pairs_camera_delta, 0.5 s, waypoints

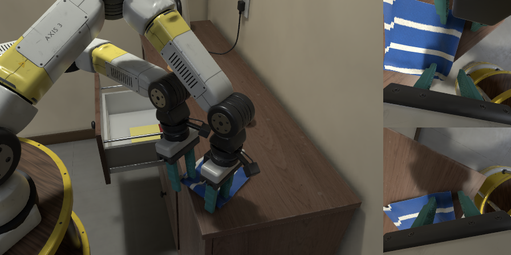R 64 179 837, -6 78 62, -63 46 -63, 51. L -20 138 894, 11 84 53, -63 47 -62, 51. Camera 884, 0 -80 -60

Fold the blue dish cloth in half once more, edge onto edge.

R: position x=+5 y=-3 z=+6 rotation rx=+0.0 ry=-0.4 rz=-0.2 grip=-22 | L: position x=+5 y=-1 z=+7 rotation rx=-0.2 ry=+0.0 rz=+0.0 grip=-20
